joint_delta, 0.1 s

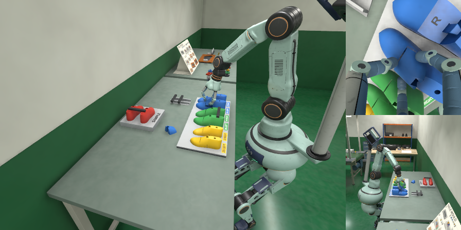R joints 65 -1 132 28 37 128, 177 -318 70, 17 -12 -98, -82 54 -21, 41, tips 0 -19 144, 30 14 146, -30 14 146. Torso joints 120. Base. Camera 695 571 598, -25 -81 -54, -95 30 -1

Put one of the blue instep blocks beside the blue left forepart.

R498507504507490493485t500501500i482497495m518498494 B500500500
